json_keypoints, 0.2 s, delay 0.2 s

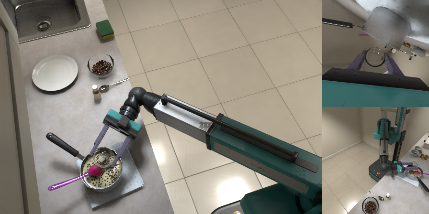R 408 614 132, -73 68 -4, -63 -71 -32, 70. Camera -50 545 1167, 49 -15 -86, -31 -95 -1
{"arm": {"points": [495.7, 532.9, 136.6, 436.0, 646.0, 146.2, 379.0, 582.3, 117.3]}}

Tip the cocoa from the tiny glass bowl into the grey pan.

{"arm": {"points": [497.2, 532.6, 130.5, 434.8, 641.9, 143.8, 383.0, 585.8, 119.0]}}
